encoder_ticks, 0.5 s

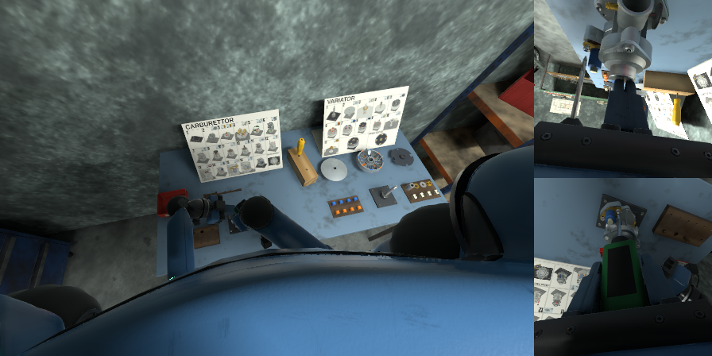R joints -50 -11 134 -6 -105 17, 306 18 255, 28 17 -94, -51 86 0, 46. L joints 1 -11 102 51 -91 -90, 368 50 152, 0 -77 -63, 100 0 0, 2. Torso joints 844. Base. Camera 92 -13 931, 45 -9 -89, -20 -98 0
1478,1925,3567,1974,858,2240,46,2064,1926,3205,2625,1008,1022,2,844,0,0,2048

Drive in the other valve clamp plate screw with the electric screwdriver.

1476,1923,3559,1974,869,2243,32,2061,1926,3200,2620,1011,1023,6,844,0,0,2048
